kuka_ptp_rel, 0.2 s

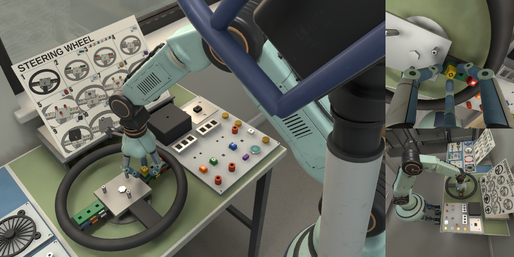R joints -13 28 99 -3 44 117, 481 115 67, 0 0 -100, -20 -98 0, 33, tips 0 -25 147, 21 12 147, -21 12 147. Torso joints 255. Base. Camera -84 494 823, 51 -53 -68, -75 -66 -5

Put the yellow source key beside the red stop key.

PTP_REL {A1 -0.09, A2 0.11, A3 -0.22, A4 -0.05, A5 0.13, A6 -4.58}
GRIP(34.0)
